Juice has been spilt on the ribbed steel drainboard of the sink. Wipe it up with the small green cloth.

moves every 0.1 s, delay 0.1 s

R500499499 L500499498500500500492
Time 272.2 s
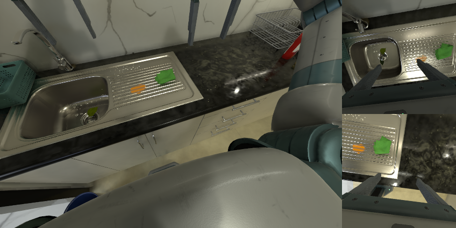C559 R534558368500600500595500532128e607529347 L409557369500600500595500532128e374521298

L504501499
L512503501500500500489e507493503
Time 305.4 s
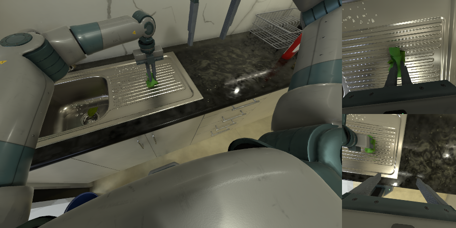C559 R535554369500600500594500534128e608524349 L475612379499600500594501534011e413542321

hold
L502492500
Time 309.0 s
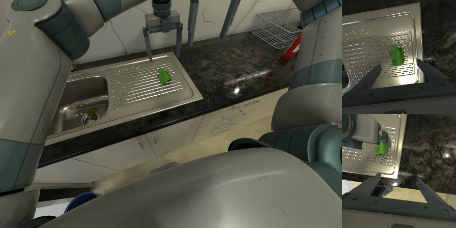C559 R535554369500600500594500534128e608524349 L493583387500600500594500533128e437526323

hold
hold
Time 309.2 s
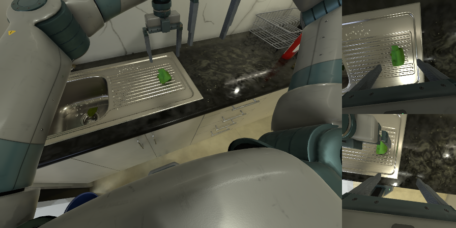C559 R535554369500600500594500534128e608524349 L493583387500600500594500533128e437526323

hold
hold
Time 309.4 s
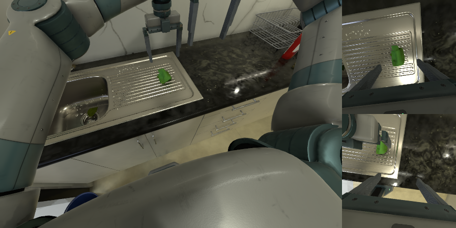C559 R535554369500600500594500534128e608524349 L493583387500600500594500533128e437526323

hold
hold
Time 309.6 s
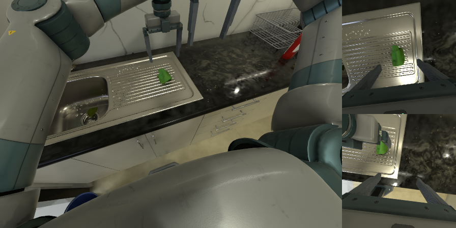C559 R535554369500600500594500534128e608524349 L493583387500600500594500533128e437526323

hold
hold
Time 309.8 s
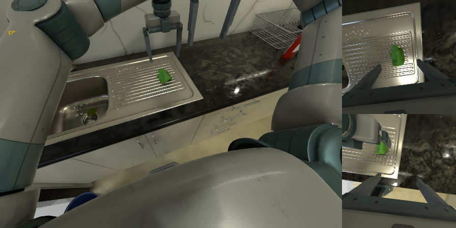C559 R535554369500600500594500534128e608524349 L493583387500600500594500533128e437526323

hold
hold
